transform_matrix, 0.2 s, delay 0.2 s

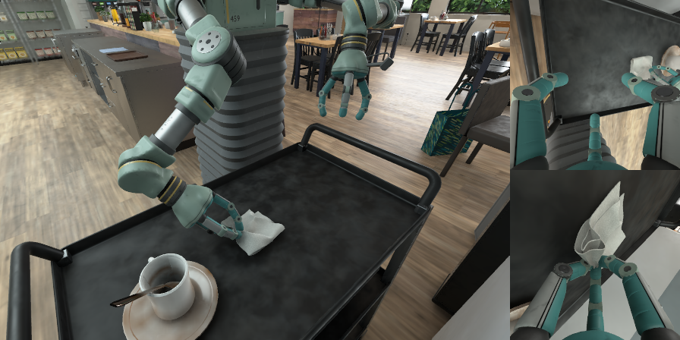R 531 -367 847, 52 53 -67, 53 42 74, 1, tips 0 -7 148, 9 6 148, -7 5 148. L 515 3 1027, 23 -34 -91, 52 -75 41, 90, tips 0 53 147, 46 -26 147, -46 -26 147. Camera 861 -554 1279, -65 49 -57, 62 79 -2
right matrix: -0.673 0.528 0.518 0.531 0.737 0.417 0.532 -0.367 0.065 0.740 -0.669 0.847; gripper: 0.001; thumb: 0.000 -0.007 0.148; index: 0.009 0.006 0.148; middle: -0.007 0.005 0.148
left matrix: 0.825 0.516 0.228 0.515 0.564 -0.753 -0.339 0.003 -0.004 0.409 -0.913 1.027; gripper: 0.090; thumb: 0.000 0.053 0.147; index: 0.046 -0.026 0.147; middle: -0.046 -0.026 0.147

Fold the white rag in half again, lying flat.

right matrix: -0.674 0.520 0.526 0.530 0.733 0.377 0.566 -0.377 0.096 0.766 -0.635 0.837; gripper: 0.038; thumb: 0.000 0.021 0.128; index: -0.025 -0.014 0.119; middle: 0.027 -0.016 0.118
left matrix: 0.825 0.517 0.228 0.515 0.565 -0.753 -0.339 0.002 -0.003 0.408 -0.913 1.027; index: 0.046 -0.027 0.147; middle: -0.046 -0.027 0.147
